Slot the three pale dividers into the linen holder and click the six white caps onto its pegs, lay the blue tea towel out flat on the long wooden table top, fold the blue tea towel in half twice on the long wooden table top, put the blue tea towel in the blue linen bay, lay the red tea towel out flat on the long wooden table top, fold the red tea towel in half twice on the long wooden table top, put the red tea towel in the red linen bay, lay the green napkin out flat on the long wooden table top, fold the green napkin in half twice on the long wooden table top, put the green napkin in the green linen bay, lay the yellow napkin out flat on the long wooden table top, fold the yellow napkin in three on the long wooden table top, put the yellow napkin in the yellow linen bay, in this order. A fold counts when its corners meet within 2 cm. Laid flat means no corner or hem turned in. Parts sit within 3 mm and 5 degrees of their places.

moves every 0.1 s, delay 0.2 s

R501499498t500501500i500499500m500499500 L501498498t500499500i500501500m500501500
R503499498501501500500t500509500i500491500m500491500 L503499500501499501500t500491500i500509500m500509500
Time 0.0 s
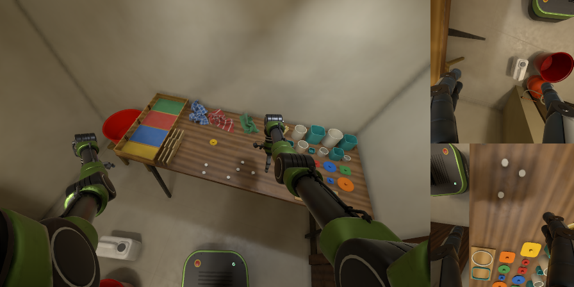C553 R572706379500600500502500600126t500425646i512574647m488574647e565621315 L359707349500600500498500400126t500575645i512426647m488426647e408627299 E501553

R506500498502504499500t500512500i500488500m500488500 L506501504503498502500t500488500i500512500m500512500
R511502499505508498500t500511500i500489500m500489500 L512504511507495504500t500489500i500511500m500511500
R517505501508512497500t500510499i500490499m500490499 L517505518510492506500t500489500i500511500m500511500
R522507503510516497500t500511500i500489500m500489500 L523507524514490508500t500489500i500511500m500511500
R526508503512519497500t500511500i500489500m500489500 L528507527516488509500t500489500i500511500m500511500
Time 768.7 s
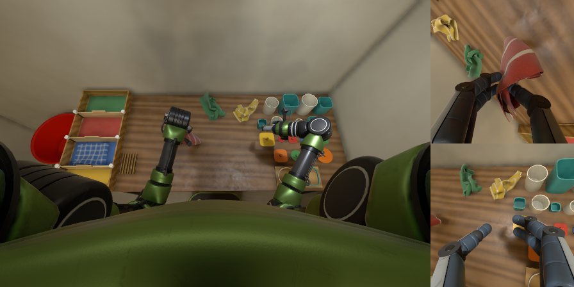C569 R568684341481583553598510519034t500474645i512525647m488525647e553654241 L465694341516590541425538446001t500510647i512491648m488492648e445654245 E500569

L460489532491521511500
L457489531490520510500
L456489530489520510500
L455488530488519510500
L455488530488519510500
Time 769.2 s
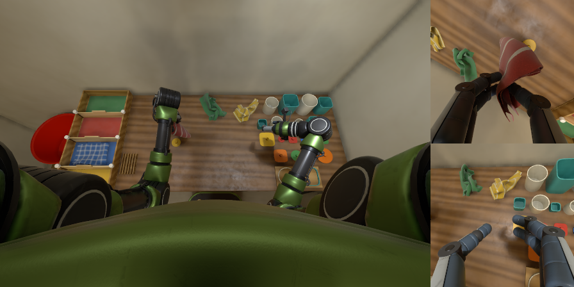C569 R568684341481583553598510519034t500474645i512525647m488525647e553654240 L450690354513596526408522467001t500510647i512491648m488492648e448653261 E500569

L455487531488519510500
L457488530489519509500
L459488528489518508500
L467490522491515507500
L475492515494511506500
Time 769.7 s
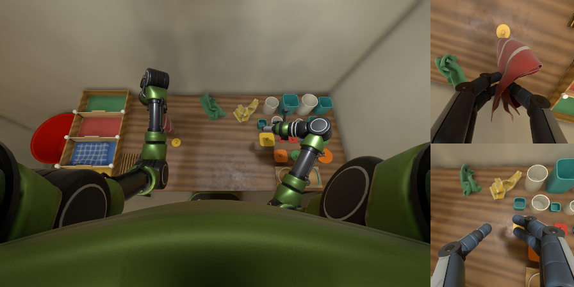C569 R568684341481583553598510519034t500474645i512525647m488525647e553654240 L433686366506600508401507490001t500510647i512491648m488493648e446649278 E500569

L485495508
L493497503499503502500
hold
hold
hold
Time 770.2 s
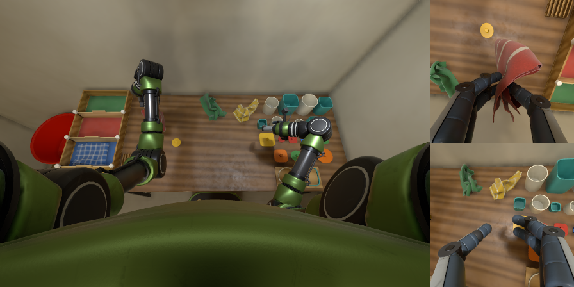C569 R568684340481583553598510519034t500474645i512525647m488525647e553654240 L425684371500600500400500501001t500510647i512491648m488493648e445646286 E500569

hold
hold
hold
L501499499
hold
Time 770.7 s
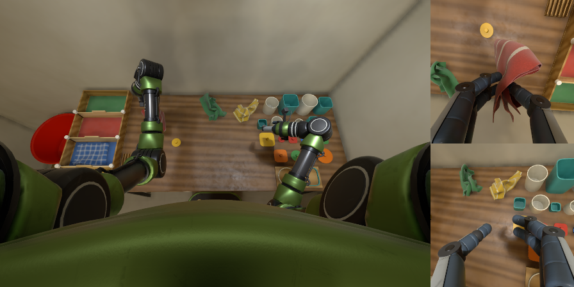C569 R568684340481583553598510519034t500474645i512525647m488525647e553654240 L425684372500600500400500502001t500510647i512491648m488493648e445646286 E500569

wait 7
L500499499
B500501500
B500507500
B500517500
B499528500
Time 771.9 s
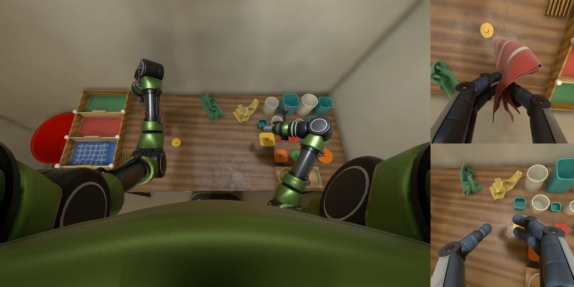C569 R568684340481583553598510519034t500474645i512525647m488525647e553654240 L425684372500600501400500502001t500510647i512491648m488493648e445646286 E500569

B498538500
B498548500
B499555500
B498560500
B498564500
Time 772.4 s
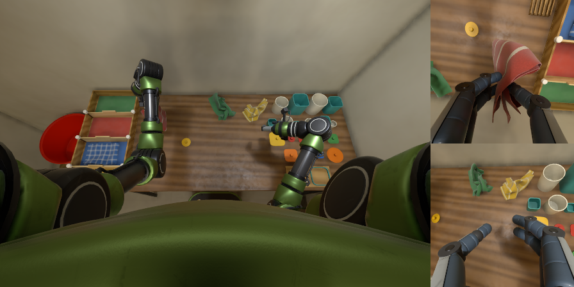C569 R561681342480583553597510521034t500474645i512525647m488525647e551651241 L418681370500600501400500500001t500510647i512491648m488493648e442643285 E500569

B498566500
B498565500
B498562501
B498557501
B498551500
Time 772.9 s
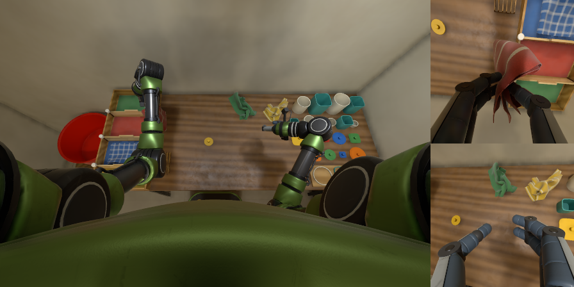C569 R566681341481583553597510520034t500474645i512525647m488525647e556651240 L423681370500600500400500500001t500510647i512491648m488493648e447642285 E500569

B499543500
B499533500
B499522500
B500511500
hold
